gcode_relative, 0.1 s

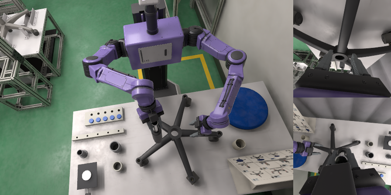R 619 -70 446, 40 12 -91, 29 -96 0, 31. L 591 130 197, -8 -48 -88, 99 -15 -1, 58. Base. Camera 862 -68 1211, -45 -3 -89, 13 99 -9

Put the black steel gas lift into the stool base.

T1 G91 G1 X-5.9 Y17.1 Z-4.8 A0.0 B0.0 C1.8 S0.5
